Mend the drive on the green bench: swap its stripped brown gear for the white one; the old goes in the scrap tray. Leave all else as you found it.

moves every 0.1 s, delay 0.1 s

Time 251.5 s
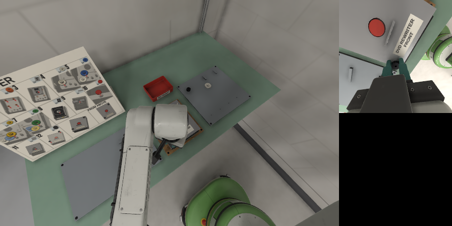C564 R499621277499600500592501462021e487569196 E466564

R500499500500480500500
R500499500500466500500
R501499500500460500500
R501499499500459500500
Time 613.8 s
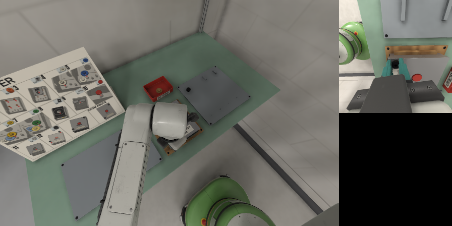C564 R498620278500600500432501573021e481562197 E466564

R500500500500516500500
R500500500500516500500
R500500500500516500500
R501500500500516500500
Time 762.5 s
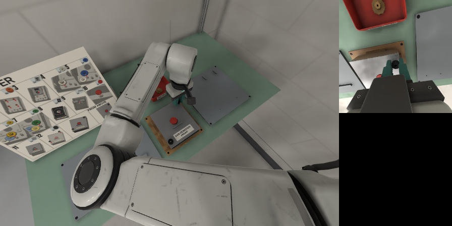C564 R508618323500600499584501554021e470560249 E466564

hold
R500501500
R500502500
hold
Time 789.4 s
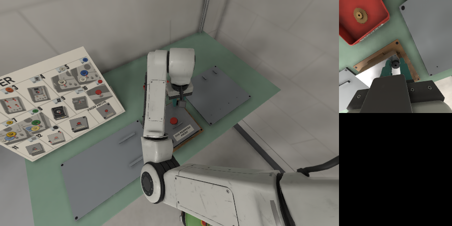C564 R508620323500600499597500523025e492590247 E466564

hold
R500500500500500500496
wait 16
R500500500500509500500
R500500500500525500500
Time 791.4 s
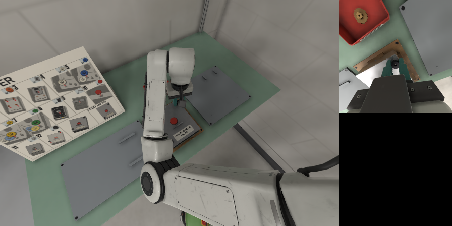C564 R508620323500600499597500523021e492590247 E466564

R500500500500537500500
R500500500500541500500
R500500500500541500500
R500500500500541500500
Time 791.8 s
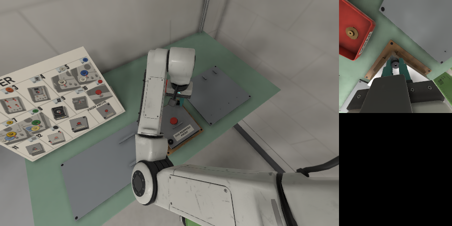C564 R508620322500600499597500478021e487585247 E466564

R501500500500542500500
R501500500500542500500
R501500499500541500500
R501500499500541500500
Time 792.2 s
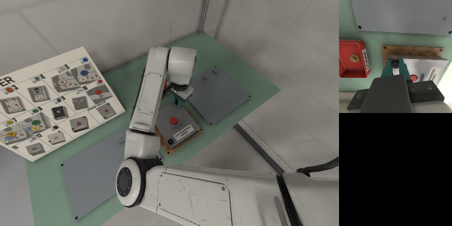C564 R508620322499600499568500427021e480578247 E466564

R500499500500542500500
R500499500500542500500
R500499500500541500500
R500499500500541500500
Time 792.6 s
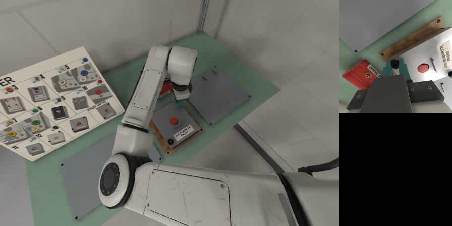C564 R508620322499600500515500401021e475570248 E466564

R500499500500541500500
R500499500500541500500
R500499500500542500500
R500499500500542500500
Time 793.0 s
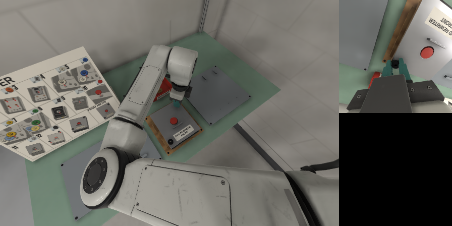C564 R507620322499600501457500410021e471563249 E466564

R500499500500541500500
R500499500500541500500
R500499500500541500500
R500499500500533500500
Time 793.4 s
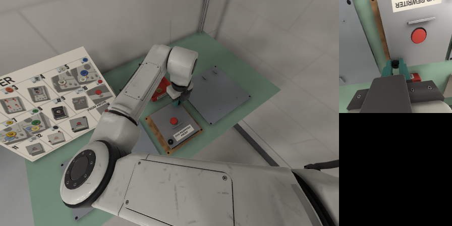C564 R507620323500600501413500450021e468556250 E466564

R500499500500517500500
hold
hold
R500500500500500500514
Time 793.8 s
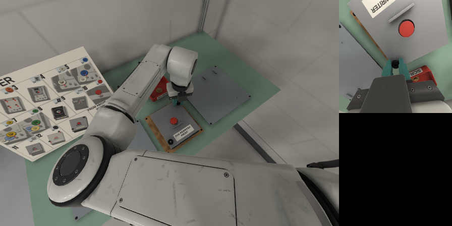C564 R507620323500600501403500478021e467553251 E466564

R500500500500500500512
hold
hold
hold
hold
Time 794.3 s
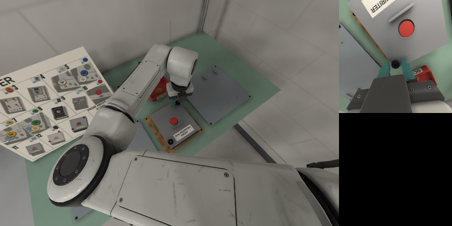C564 R507620323500600501402500478034e467553251 E466564

hold
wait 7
R500499500500493500500
R500499500500481500500
R500500500500471500500
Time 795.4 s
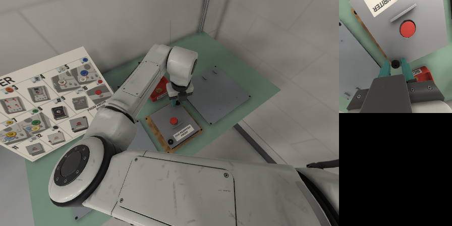C564 R507620323500600501404500471033e467553251 E466564

R501500499500468500500
R500500499500468500500
R500499500500468500500
R500500500500468501500
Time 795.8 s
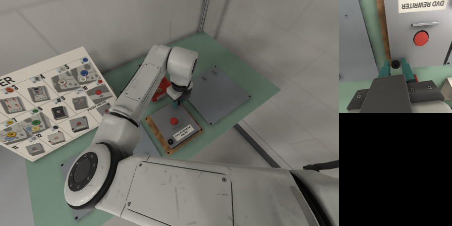C564 R507620322500600501427501432033e469558249 E466564

R501500500500468501500
R501500500500468500500
R500500500500468500500
R500500499500468500500
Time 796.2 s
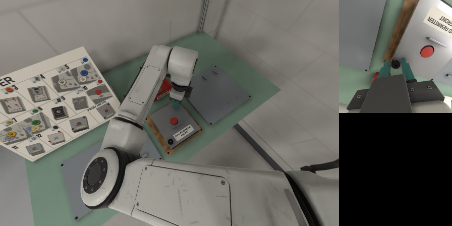C564 R508620322499600501465500406033e472564249 E466564

R499499499500468500500
R500499500500468500500
R500500500500468500500
R500500500500468501500
